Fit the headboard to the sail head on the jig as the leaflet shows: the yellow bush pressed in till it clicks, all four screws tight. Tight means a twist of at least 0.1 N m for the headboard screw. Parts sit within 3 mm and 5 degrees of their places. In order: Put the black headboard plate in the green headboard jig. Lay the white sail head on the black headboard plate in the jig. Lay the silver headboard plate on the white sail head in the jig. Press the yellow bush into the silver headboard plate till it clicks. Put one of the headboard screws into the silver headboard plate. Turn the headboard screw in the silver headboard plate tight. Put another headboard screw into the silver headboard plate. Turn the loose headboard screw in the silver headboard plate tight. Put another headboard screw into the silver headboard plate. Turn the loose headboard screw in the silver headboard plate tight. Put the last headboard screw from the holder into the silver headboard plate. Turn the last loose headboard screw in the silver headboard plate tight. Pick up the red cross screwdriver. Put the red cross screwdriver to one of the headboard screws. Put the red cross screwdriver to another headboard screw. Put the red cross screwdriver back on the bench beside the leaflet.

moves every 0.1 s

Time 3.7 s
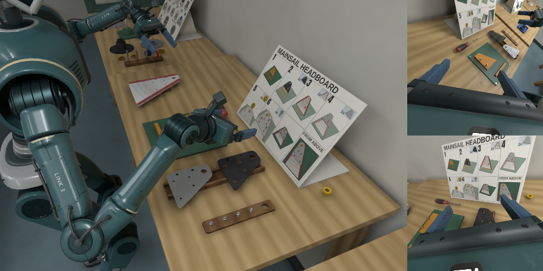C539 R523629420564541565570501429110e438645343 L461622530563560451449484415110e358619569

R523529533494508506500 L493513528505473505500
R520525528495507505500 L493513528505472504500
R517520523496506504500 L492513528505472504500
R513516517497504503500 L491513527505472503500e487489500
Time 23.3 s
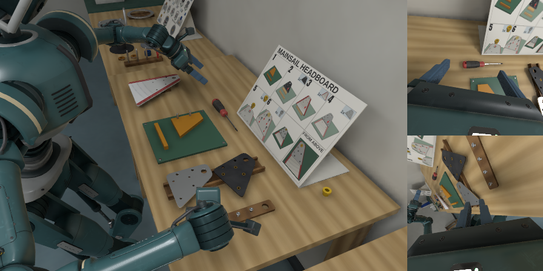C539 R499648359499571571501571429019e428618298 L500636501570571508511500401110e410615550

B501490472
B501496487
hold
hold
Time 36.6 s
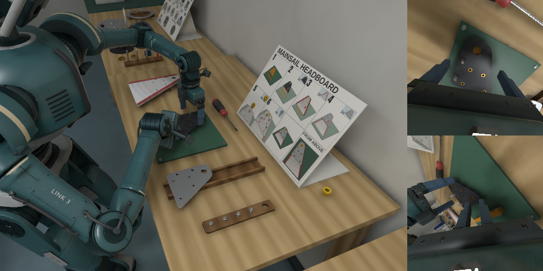C539 R476662451520570568481571433019e447644343 L487665481500600501556501417110e438611538

R500478500 L500478500
R500484500 L500484500
R500491500 L500492500
hold
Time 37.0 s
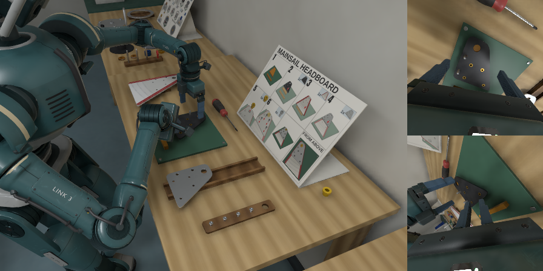C539 R476656451520570568481571433019e449642344 L487660481500600501556501417110e438609538

hold
L500500500
B500501501
B497504506
B492511514
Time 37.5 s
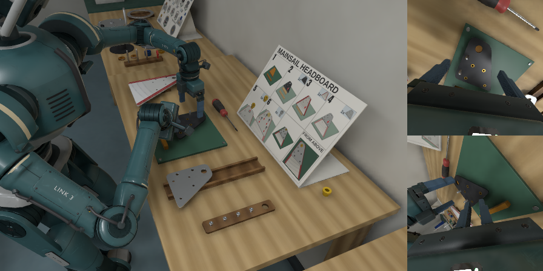C539 R475656453519570569482571432019e449642345 L485660483500600501557501418110e437609539

B487519524
R499500502 B483525532
B479528538
B478530540
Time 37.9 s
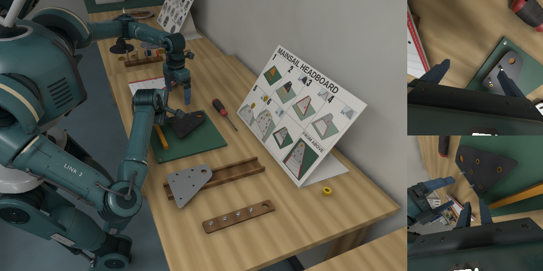C539 R463656474512570570489571431019e449642362 L470660505500600501565501424110e419609554

B478530540
B480528537
B483524532
B488517523
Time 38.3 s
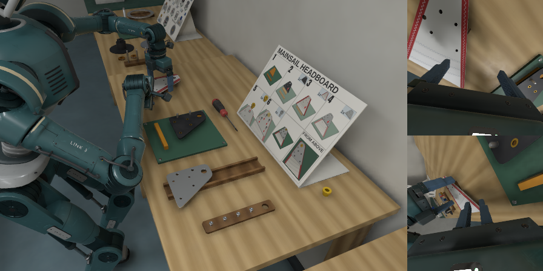C539 R449656495505570571496571430019e446642382 L452660526500600501573501432110e395609570

B493510514
hold
hold
hold
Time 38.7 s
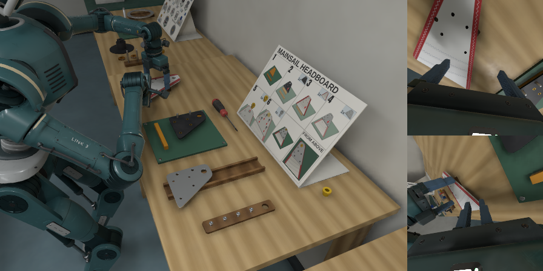C539 R447656497504570571497571430019e446642387 L450660529500600501574501433110e389609573

hold
hold
R492503501500498500505 L502499509500501500500
R484506502500495500500 L505499520500503500500
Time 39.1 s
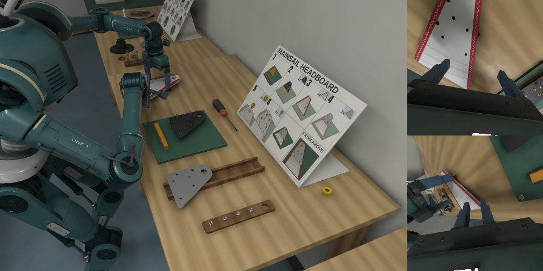C539 R445657497502570571499571430024e446642387 L451659531500600501573501432110e389609573

R477510504500493500497 L508498531499505500500
R475513506499492500500 L510498538499506500500
R479517508499493500500 L511498544500506500500
R486518509500495500500 L510500545500506500500
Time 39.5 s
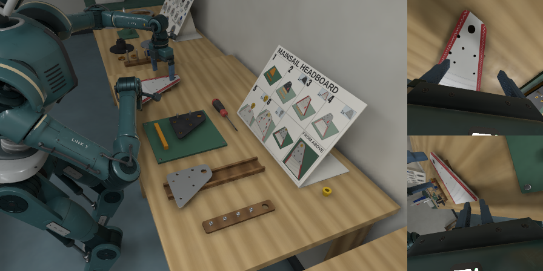C539 R435663500494571570506571429021e443645389 L455659549500600500567501426110e385607575

R492516508 L509506539500506499500
R497513505 L507511530500505499500
R499507503 L504514518
L503514508
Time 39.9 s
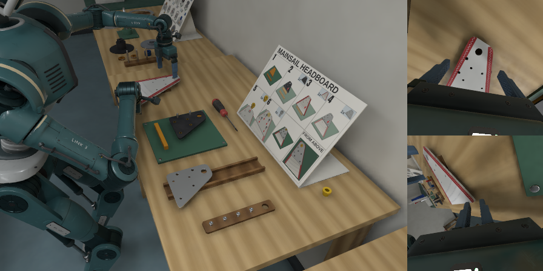C539 R434668503494571571507571430021e441647390 L457664560500600500563500422110e383607575

R500500500 L501509502
hold
hold
hold
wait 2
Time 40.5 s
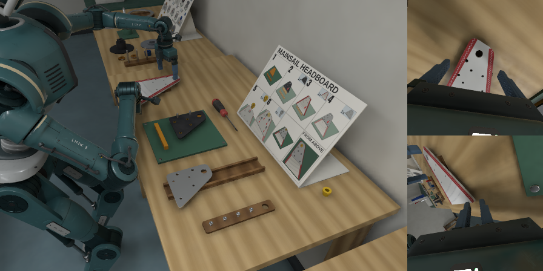C539 R434668502494571571507571430021e441647390 L458665560500600500563500422110e384607575

R501500499
hold
hold
hold
R499503506500500501500 L501507499500502501500
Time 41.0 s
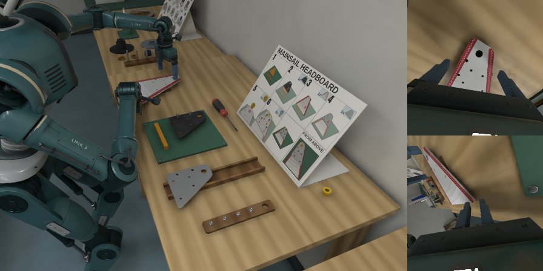C539 R434668502494571571507571430021e441647390 L458665560500600500563500422110e384607575

R497507512 L502514498500503502500
R496509513499501500500 L502517499
R497507512 L501514499500501501500
R498505510 L500512499
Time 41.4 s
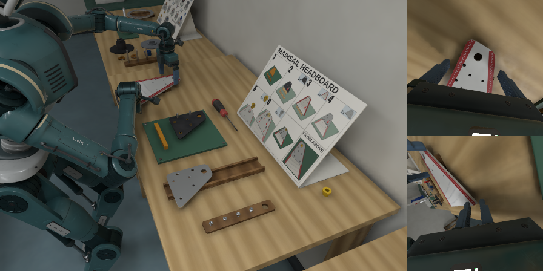C539 R433671507494571570506570429021e440648395 L458671560498600500560501420110e386610574

R499505508 L500512500
R499504507
R499503507 L500502500
hold
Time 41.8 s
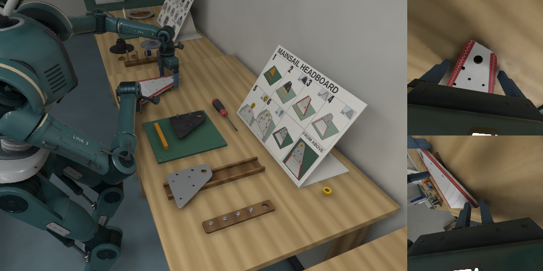C539 R432673511494571570506570429021e439648398 L458674560498600500560501420110e386611574

R500501501
L500500500500500500475
hold
hold
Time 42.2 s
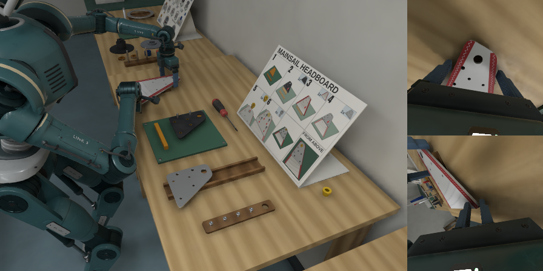C539 R432673511494571570506570429021e439648399 L458674560498600500560501420097e386611574

hold
hold
hold
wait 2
R501495500 L500495500
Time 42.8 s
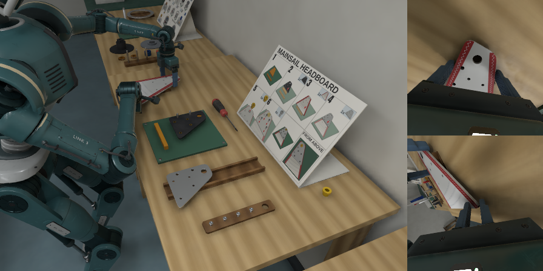C539 R432673511494571570506570429021e439648399 L458674560498600500560501420093e386611574

R500491500 L500491500
R500489500 L500489500
R500490500e505495501 L500490500
R500494500e504496501 L500494500
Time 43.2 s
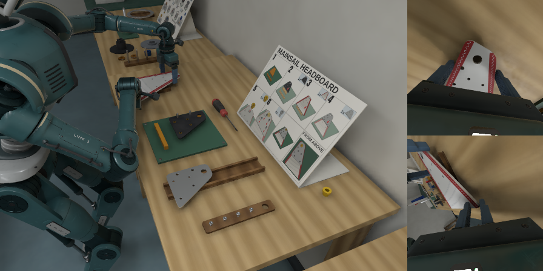C539 R432668511494571570506570429021e440647399 L458670560498600500560501420093e386609574

Re501499500
hold
hold
R500491499 L500490498
R502482496 L502482494
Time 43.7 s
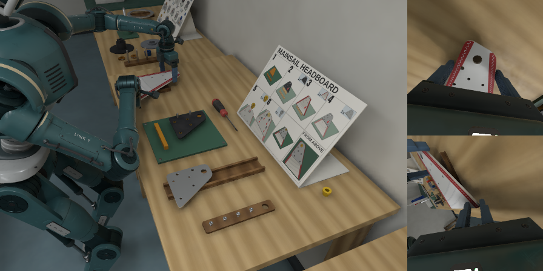C539 R432666511494571570506570429021e441646399 L458667559498600500560501420093e385609574

R505481487 L505481485
R509486478 L509487476
R511493471 L512493470
R513497468 L513497467
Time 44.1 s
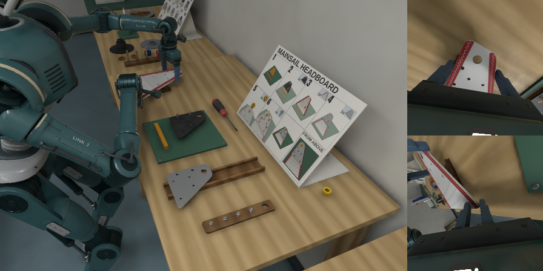C539 R436661500494571570506570429021e443644392 L463662549498600500560501420093e391609572

R513500467 L513500465
R513500467e502494464 L513500465
R513500466 L513500465
R513499466 L514499465e524503486
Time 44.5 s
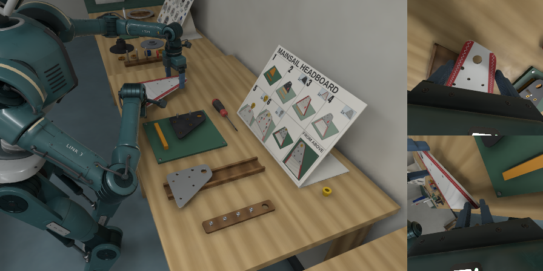C539 R442661485494571570506570429021e444642376 L468662533498600500560501420093e401612567

R513500467 L514500465
R513500467 L513500465
R513500466 L513500465
R512500466 L513500466
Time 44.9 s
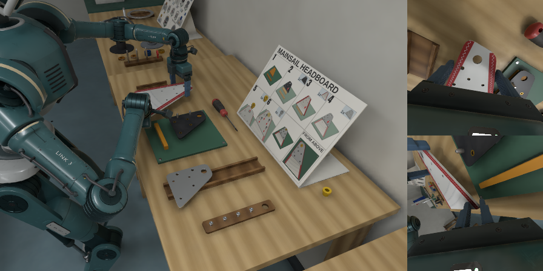C539 R448661470494571570506570429021e442639361 L475662518498600500560502420093e411614560

R512500466 L513500466
R513500466 L513499466
R513500466 L513499466
R513500466 L513500465
